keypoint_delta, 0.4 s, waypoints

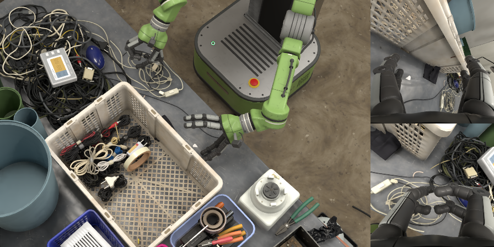R -134 1701 970, -44 74 -51, -90 -33 29, 0, tips 0 0 147, 18 11 108, -18 11 108, -18 -11 108. L 54 1704 709, -93 32 -20, -37 -82 43, 126, tips 18 75 147, 18 -73 147, -18 -73 147, -18 73 147. Camera 1795, 1 91 41, 100 -1 0

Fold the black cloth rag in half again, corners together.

R500500500i500500500m500500500r500500500 L500500500509521489491479511t500484500i500517500m500516500r500485500
